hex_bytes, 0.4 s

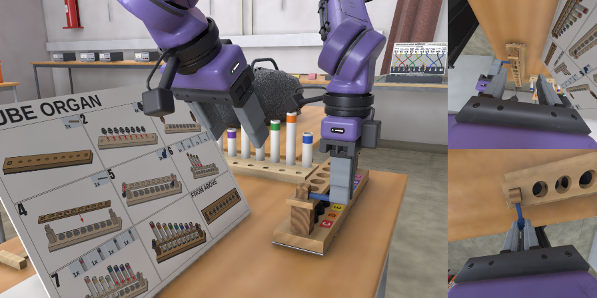R 175 225 546, -1 100 0, 51 1 86, 13. L 14 114 498, 37 82 44, -77 0 64, 62. Base. Camera 330, -1 27 96, 100 2 0

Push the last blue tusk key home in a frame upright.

8438097F7800800800FFF800800800800800800583800800800
